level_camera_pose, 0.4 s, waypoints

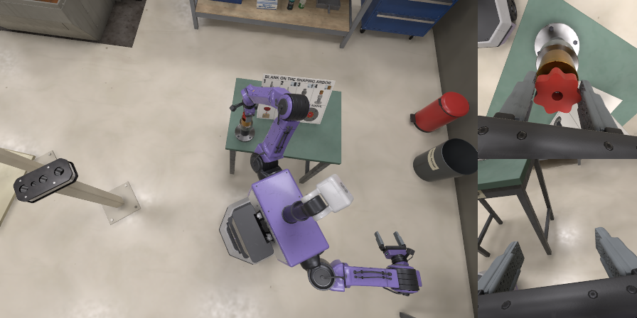R 836 1334 8, 0 46 89, 100 0 0, 94. L 88 1205 636, 0 100 0, -18 0 98, 54. Base. Camera 1448, 3 95 30, 100 -3 0
R709833252500546589600500500094 L522801409500600500482500598054 B500500500

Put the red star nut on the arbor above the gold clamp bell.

R709834252 L522801409499600500408499539065
